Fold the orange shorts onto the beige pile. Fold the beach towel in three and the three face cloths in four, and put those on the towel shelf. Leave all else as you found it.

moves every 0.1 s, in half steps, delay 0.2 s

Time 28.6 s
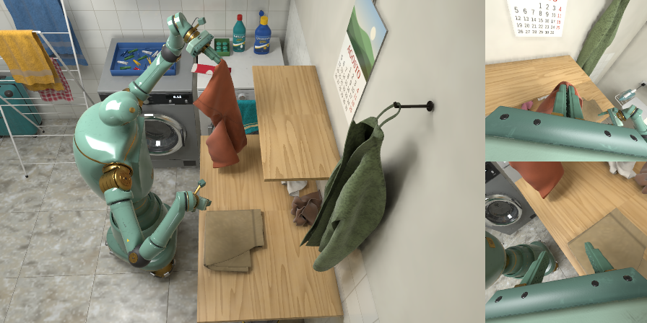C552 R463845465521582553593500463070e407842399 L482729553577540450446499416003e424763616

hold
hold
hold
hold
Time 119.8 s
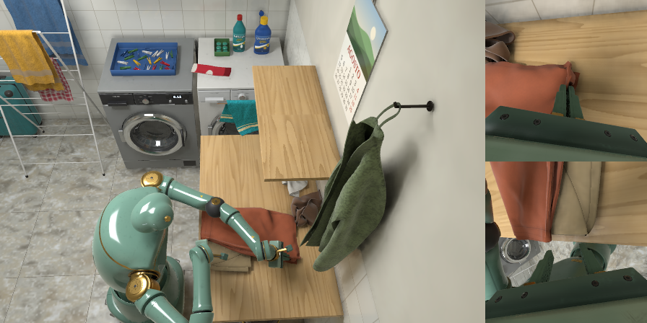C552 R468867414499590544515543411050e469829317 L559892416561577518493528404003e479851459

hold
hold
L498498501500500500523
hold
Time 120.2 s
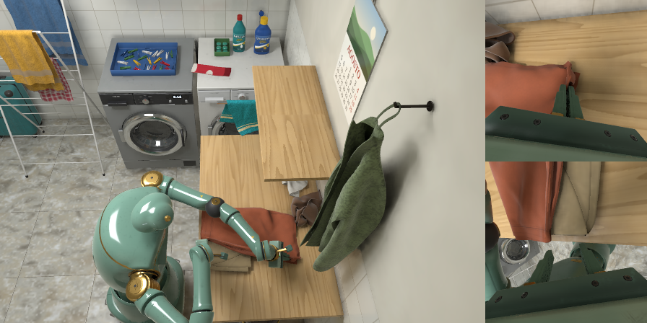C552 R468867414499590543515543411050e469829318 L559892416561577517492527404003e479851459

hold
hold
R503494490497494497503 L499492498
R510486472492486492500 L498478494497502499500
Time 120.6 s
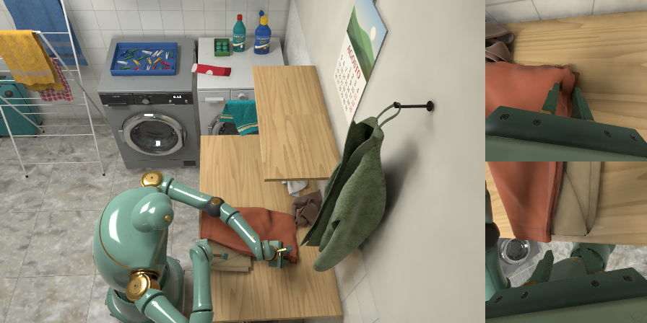C552 R468867414499590543515543411050e469829318 L559892416561577517492527404026e479851459

R513480458489480489504 L495466489497502499504
R516478455487478488500 L498464490497502497500
R516476455485478489503 L497464488497502497500
R516478455485478489500 L498464490497502497500
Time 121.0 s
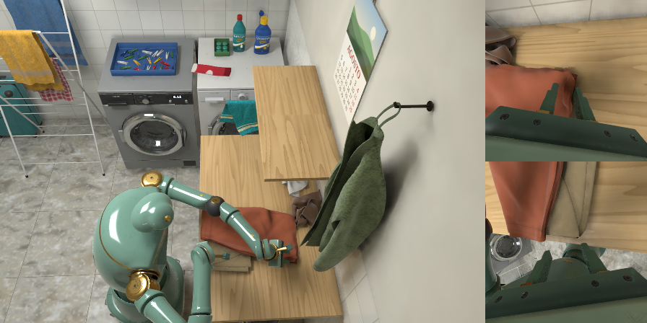C552 R470865408500593538527536411057e467828316 L559887415561577516492526404030e479849459

R517478458486478486503 L486460497496502500508
R519482466488478487500 L467454514492504501500e524478568
R522482476488480487504 L454450530490506502506
R524484479488480486500 L448450537491508504500
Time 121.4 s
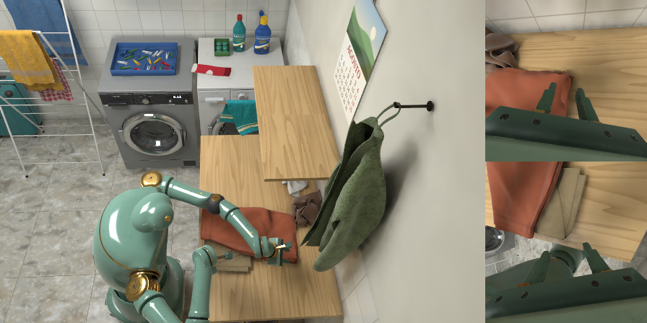C552 R474860398503596529544525414063e463827313 L557879413563577512490523403038e479846460

R524484479488480486503 L445448534491508504506
R523484477490480487500 L446448531491506504500
R520486481491482489500 L443454541492506508504
R514490488494488492500 L438464554495506513500
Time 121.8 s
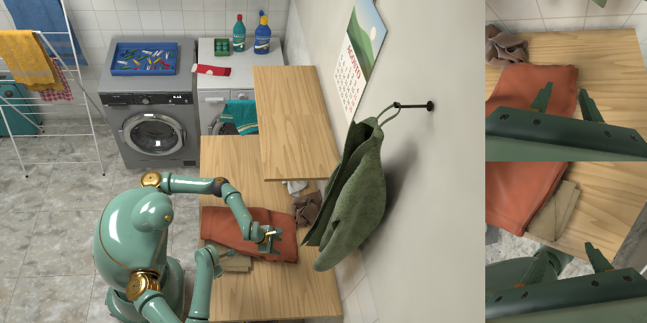C552 R480857393508597522559513420070e463826313 L546869420562578503484516403050e484841480

R511492495498494494503 L434470566499506518504
R510494498498494496500 L435472568499506520500
R510494498498494496500 L433472569499508520505
R508492499498494496500 L434474570501508519500
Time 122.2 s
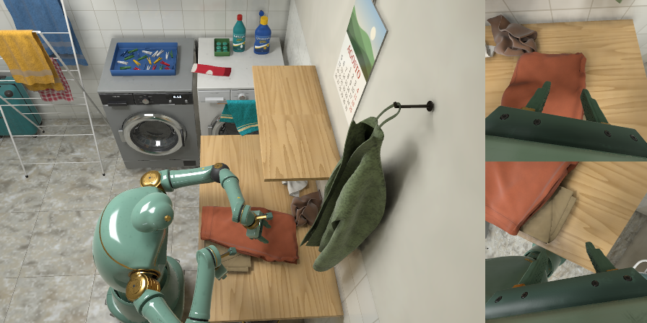C552 R483855391512597520566507425073e462825313 L533861431556583497479511403058e483836496

R508492499498494496503 L434476570501506519504
R507494497498494496500 L434476570499506520500
R509494496498496496500 L434478570499506520504
R510492498498496496500 L434478570501508519500
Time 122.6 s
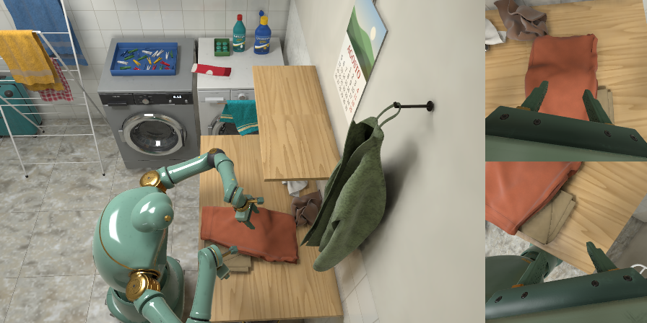C552 R485854390513597520569505428076e463825313 L519855446545589494472507404067e478830512

R508492499498494496500 L435476568501508519505
R507492497498494496500 L435472568499506520500
R507492497498494496504 L437472567499506520504e454480556
R507492497498494494500 L436470570501508519500e452482552
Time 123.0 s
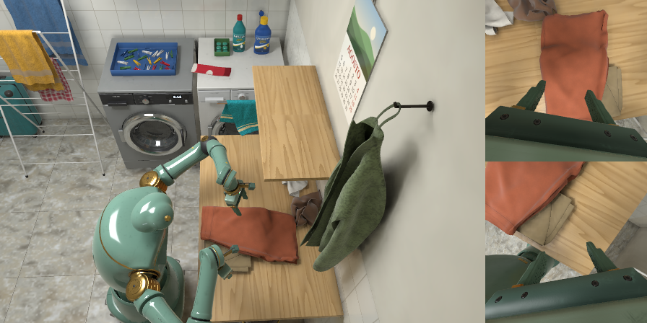C552 R487853390515597519572503431076e463825314 L505850460533594491466503406076e470825527

R506494500498496496500 L450478553500506515500e460486540
L474488526e483494516
Le495498504
R501500497
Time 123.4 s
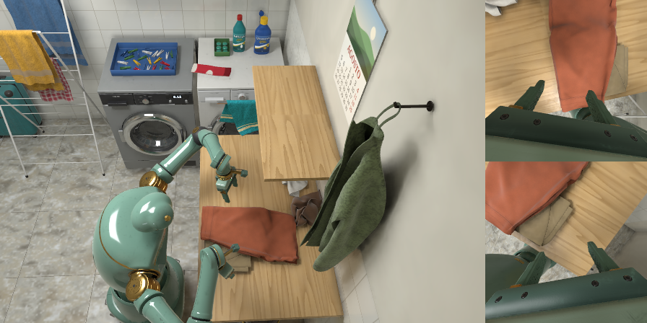C552 R489852389517597519575500433080e464825314 L494844472523597489462498408080e460821538

hold
hold
hold
hold
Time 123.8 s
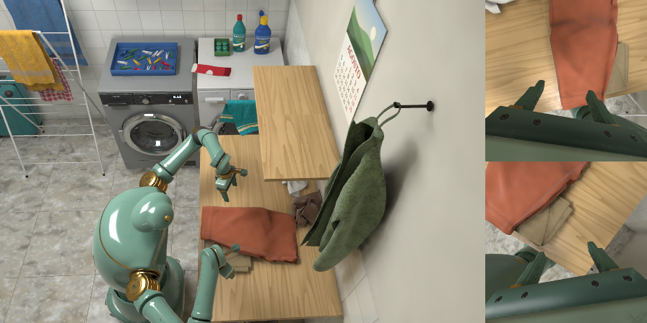C552 R489852389517597519575500433080e464825314 L493844473522597489462498408080e460821538

B499501500
B495505500
B489510500
L497498503500500500500 B482516500
B477521500
L496500502 B471526500
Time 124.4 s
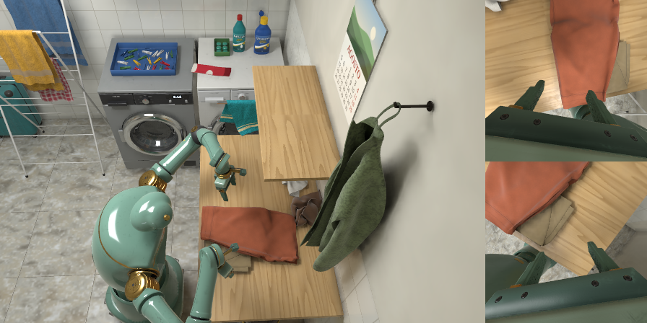C552 R486852392517597519575500433080e459825318 L490844475522597489462498408080e455821542

B467529500
B463533499
B460536499
B457540499
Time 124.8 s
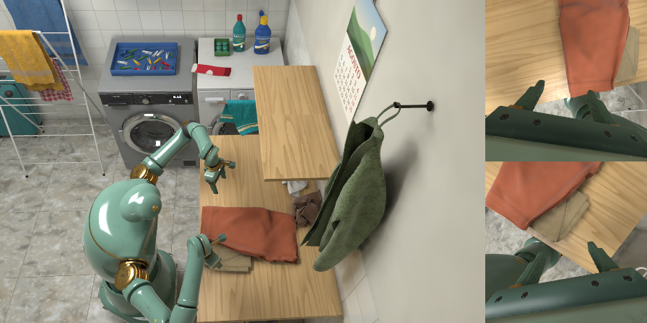C552 R473852403517597519574500433080e445825329 L477844486522597489462498408080e441821553

B456541500
B454542500
B454541500
B455541499
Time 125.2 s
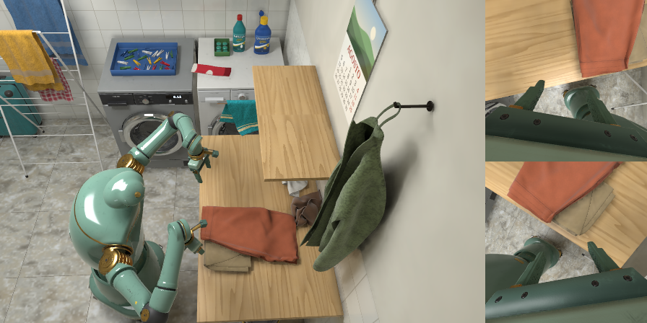C552 R456852416517597519574500433080e430825341 L460845499521597489462498408080e427821565

B457539499
R500500500 B460536500
B464533500
B467530500
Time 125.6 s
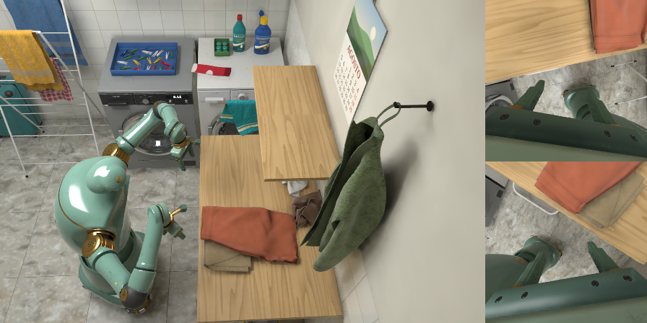C552 R436852432517597519574500433080e410825357 L440844516522597489462498408080e407821581

B472525500
B478520500
B483516500
B489510500
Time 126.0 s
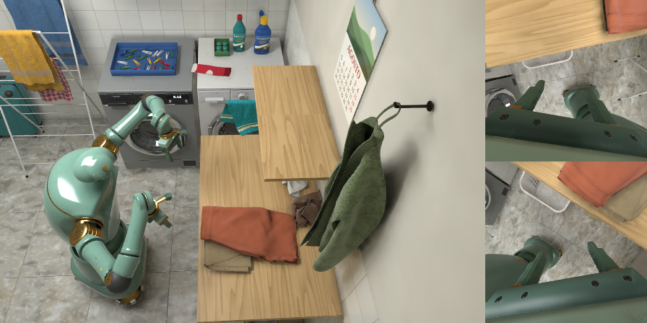C552 R421851444517597519574500433080e395825369 L425844528522597489462498408080e392821593

B495504500
hold
hold
hold
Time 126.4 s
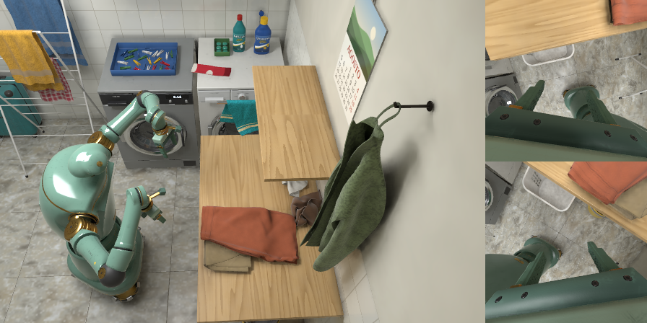C552 R415851449517597519574500433080e390825373 L420844532522597489462498408080e387821597

hold
hold
hold
R517506499492490492497 L514502492498502496500
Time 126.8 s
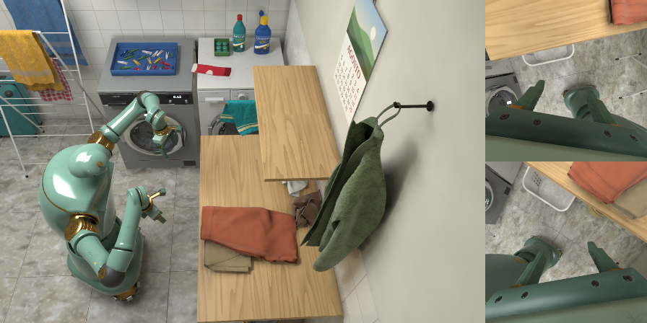C552 R416852448517597519574500433080e390825373 L420844532522597489462498408080e387821597

R535512501487482484494 L531504485497504493500
R546514501483478481500 L540506481494506492500
R544514501483478481500 L537506480494506490500
R544512501483478479500 L535506481495506489500
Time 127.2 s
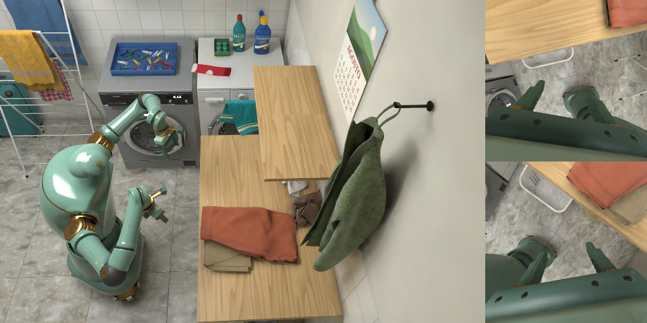C552 R421854448523596515579491440074e393827376 L425845530524596487460498408080e390824595

R544512501485478478495 L537506480495506489500
R544514501485478480500 L539506480494506490500
R544514501483478481497 L537508480494506490500
R542514502483478479500 L535506481495506489500
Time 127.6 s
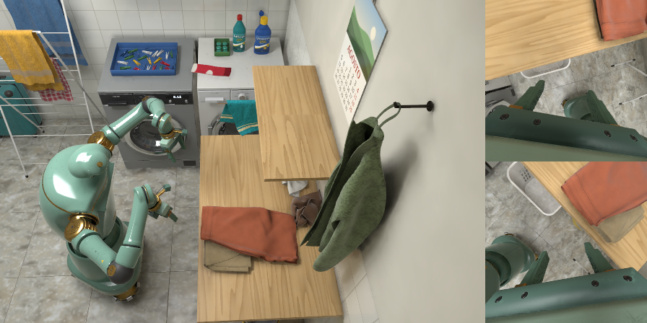C552 R430856448533594509585474454069e396829378 L432847526530594483456498410080e393827593

R543514500483478479500 L535504481495506489500e522532480
R543514500485478480500 L537506480494504490500
R544514501485478480495e517544510 L537506480494504490500
R543514504483478479500e517546510 L538504482496506491500
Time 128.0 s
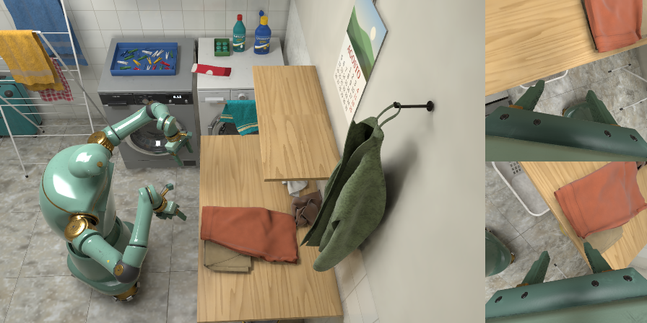C552 R440860448545589504586457472066e400835381 L440848522536591478452498412080e397833590

R542514502483478479497e515548511 L536504483496506491500
R542512502485478480500 L536504483495506489500
R540514503485478478500 L536504483494506490500
R529520503491488473500 L521502489
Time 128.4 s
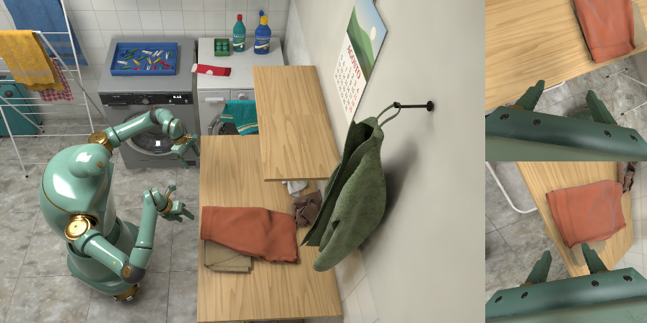C552 R450863448557582502582443492058e404844383 L449850519540588474448498414080e401839586

R514528503498496468500 L507500495498500496500
R504530500502500467500
R504530500502500467500
R505532502502500467500
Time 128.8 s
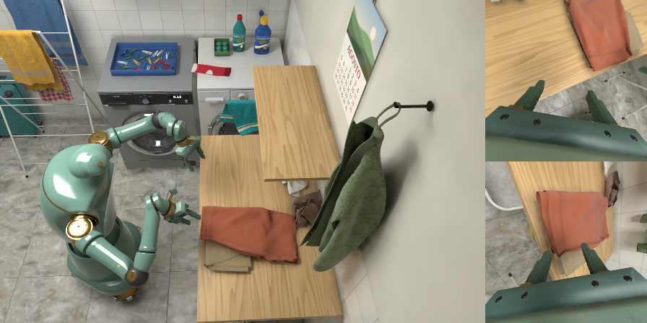C552 R457867449571570503570429504058e404856383 L454851516544585470446498416080e403843583

R506532500502500467500
R504530498501500465500
R504528498501500465500
R498530501501500465500
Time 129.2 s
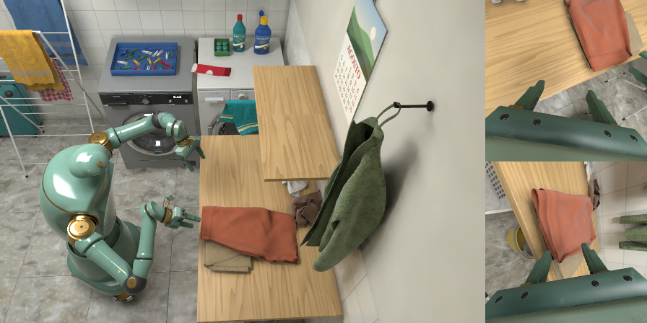C552 R459874449586552504552414503058e400868380 L454851516544585470446498416080e403843583

R494530500501500465500
R491528499503500464500
R491528499503500464500
R491530499501500465500
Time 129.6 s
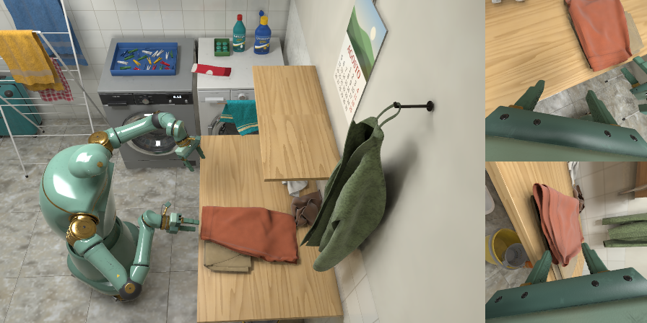C552 R459880449596529505529404502058e393878377 L454851516544585470446498416080e403843583

R491528499501500465500
R494516500502500478500
R496504500501500491500
R498498501
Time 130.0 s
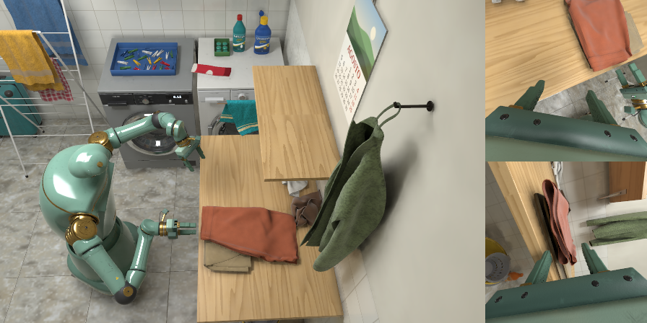C552 R458886449600504505504400501058e387886376 L454851516544585470446498416080e403843583

hold
R503498501
R517494504
R534490508
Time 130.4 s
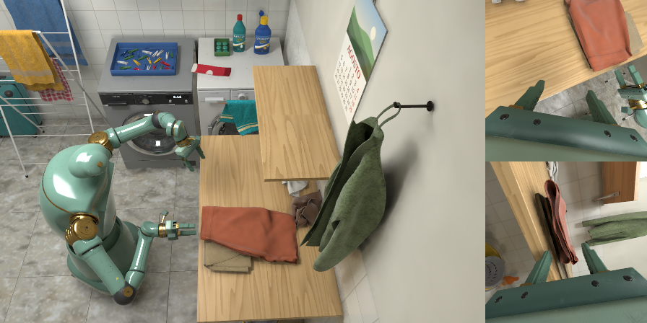C552 R458887449600500505500400500058e387887376 L454850516544585470446499416080e403843583

R542490509
R540488507
R528478504e518482506 L498498501
R513470501
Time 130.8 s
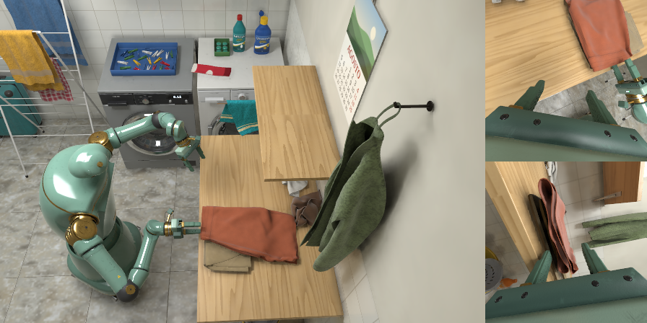C552 R466885451600500505500400500058e390885379 L454851516544585470446499416080e403843583

R508468499
R511474500
R516484502
R519490503
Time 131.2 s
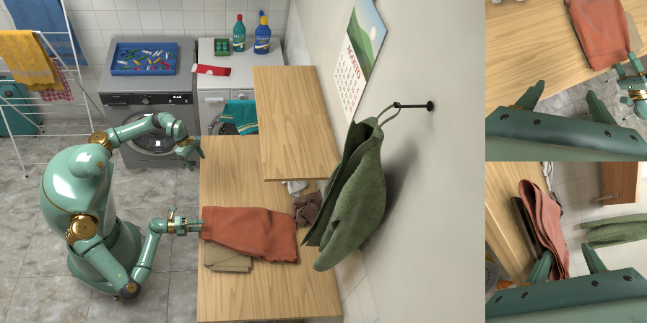C552 R469880451600500505500400500058e392883379 L454850516544585470446499416080e403843583

R520494502
R520496501
R513496499
R504498500
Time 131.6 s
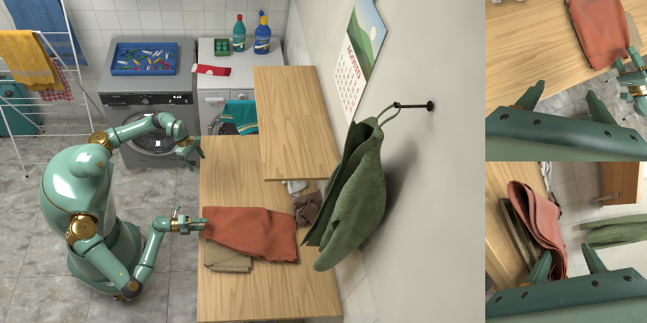C552 R473878451600500505500400500058e394881380 L454850516544585470446499416080e403843583

hold
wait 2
R498504501500500500481
R500512500500500500461
R500516500
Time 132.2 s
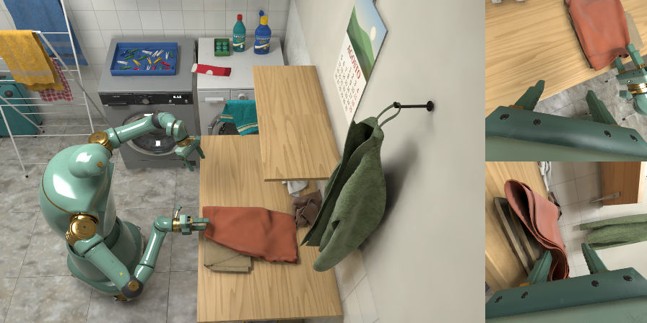C552 R474878452600500505500400500058e395881381 L454850516544585470446499416080e403843583

R498514501500500500481
R497512499
R497510497
R489494494500500511500e501484491
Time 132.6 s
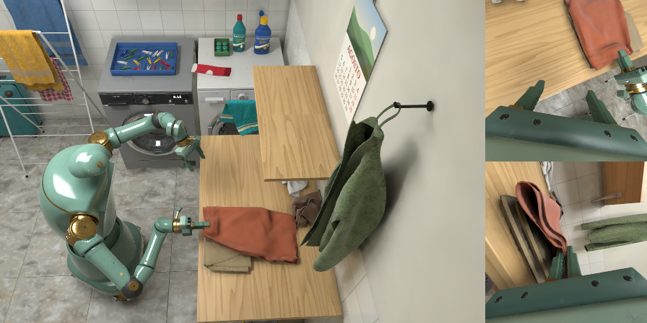C552 R474881452600500505500400500005e394882381 L454850516544585470446499416080e403843583

R478478494498500522500
R473468492499500529500
R475468491499500529500
R475466491499500529500
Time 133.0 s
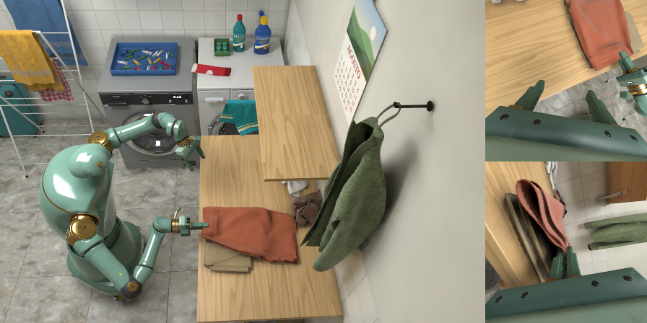C552 R472881451600508505508400501005e394880379 L454850516544585470446499416080e403843583

R473464492499500529500
R475462491498500527500
R475460493497500525500
R477460492499500524500
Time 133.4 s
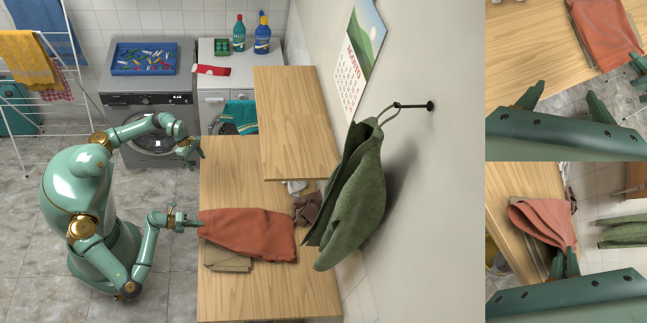C552 R465873448595531505531405502005e396872378 L454851516544585470446498416080e403843583

R475458493500500526500
R475458493499502524500
R474456494499502524500
R474458494499500524500
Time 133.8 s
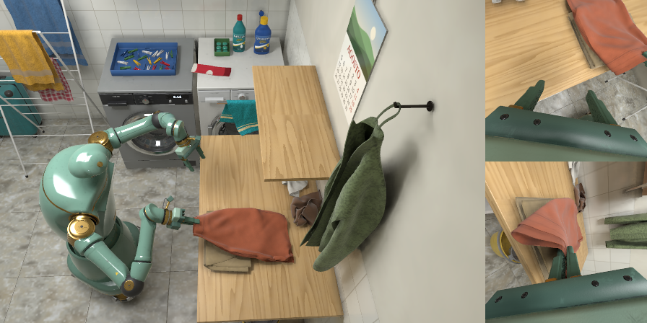C552 R461866447589545505545411503005e399866378 L454851516544585470446499416080e403843583

R474458494499500524500
R480458493499500524500
R487454495499500524500
R490454496499500524500
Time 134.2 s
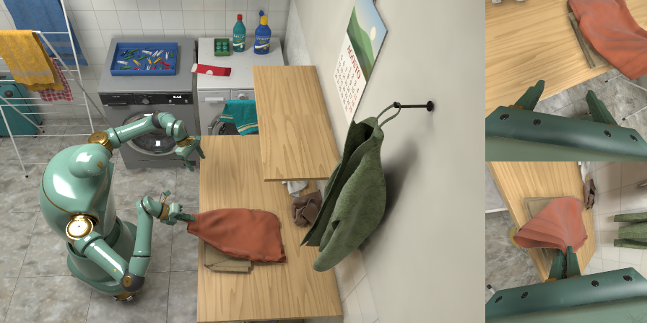C552 R456858445580559504559420504005e401854379 L454851516544585470446499416080e403843583

R490454497499500524500
R490456497498500522500
R490458497499500520500
R493472499501500513500
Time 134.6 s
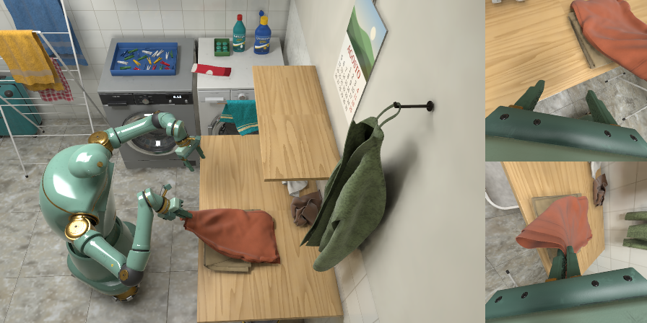C552 R453849444569573503572431504005e402842381 L454851516544585470446499416080e403843583

R496488500
hold
hold
hold
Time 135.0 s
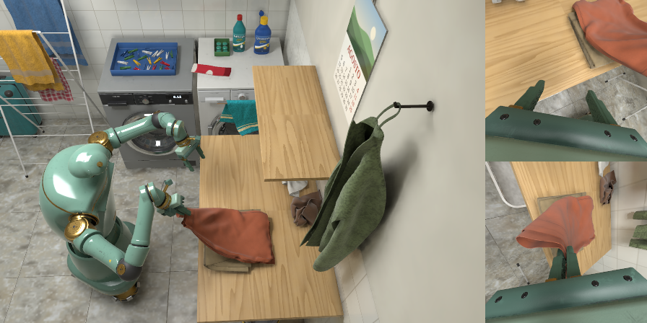C552 R452843444561579503579439505005e402835383 L454850516544585470446499416080e403843583

hold
R496496500
hold
R496498500
hold
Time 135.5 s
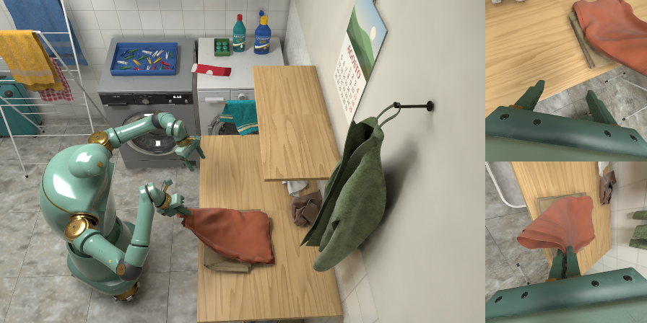C552 R452843444562579503579438504005e402835383 L454851516544585470446498416080e403843583

hold
hold
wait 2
R483498501499500503500 L474502506503506503497
R470498500500500504500 L451504512504514505493
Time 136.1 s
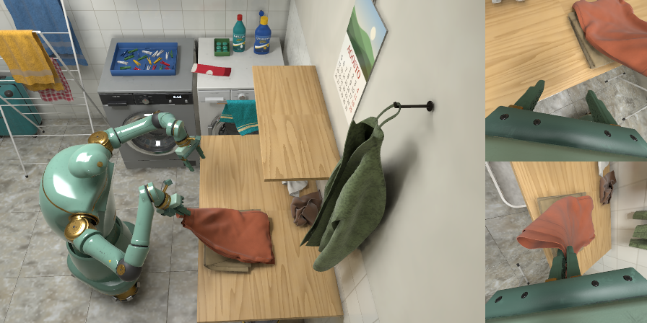C552 R452843444562579503579438504005e401835382 L454851516544585470446499416080e403843583

R460496501500500506500 L439504514505516507500
R460496503499500507500 L441506514505516507497
R462498503499500507500 L442510511505516507500
R467500503499500507500 L442510511506516508500
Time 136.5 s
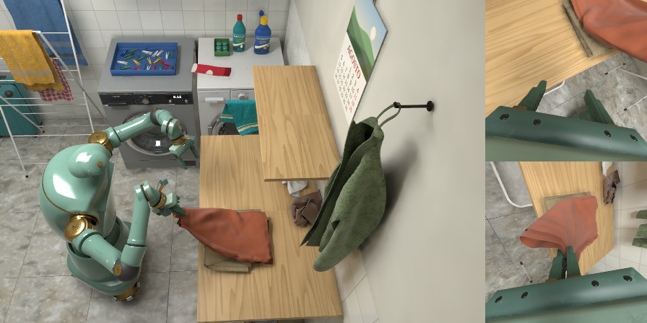C552 R446843444559580503580441505005e400832381 L444851519539587469439499421070e401842588

R493506503500500515500 L444514512506520508500e487504521
R523512503500500526500 L448520511508524508500e490510517
R542516507500500532500 L452526509508524510500e491508515
R542512507499500529500 L456524507508522510500e492504512
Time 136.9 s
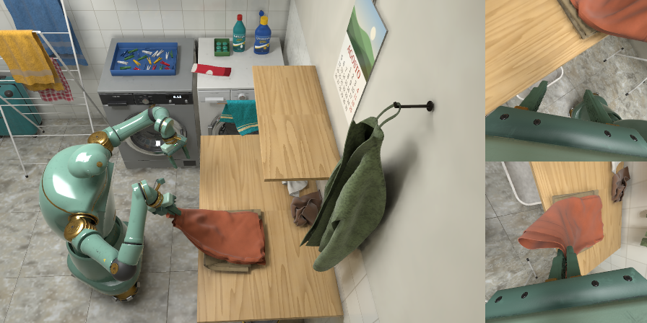C552 R442844444552585503585448505005e398829381 L433854521530590468429499429070e397842593

R523506503498500516500 L470512506507514506500e496502506
R507500501500500504500 L486504503503506503500
hold
hold
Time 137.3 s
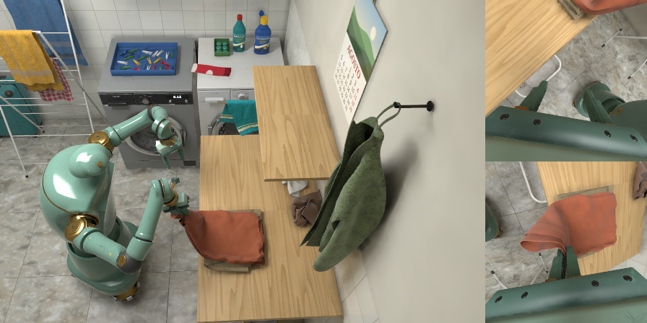C552 R449847446537593502593463506005e403828387 L426858523522593469421499439070e395843596

hold
hold
B501500500
B504500500
